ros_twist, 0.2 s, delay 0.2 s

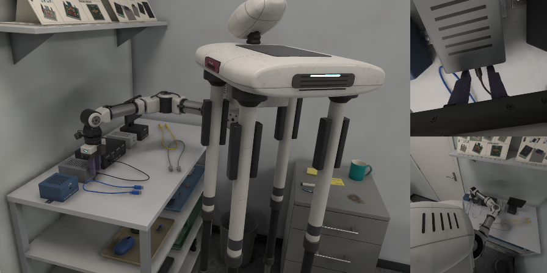R 336 586 53, 0 0 -100, 85 -53 0, 28. Base. Camera -950 537 686, 89 -29 -36, -30 -95 4

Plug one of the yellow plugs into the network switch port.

twist: {linear: {x: 0.056, y: -0.151, z: 0.064}, angular: {x: 0.03, y: -0.02, z: -0.19}}
gripper: {position: 0.031}
cmd_vel: {linear: {x: 0.000, y: 0.000}, angular: {z: 0.00}}
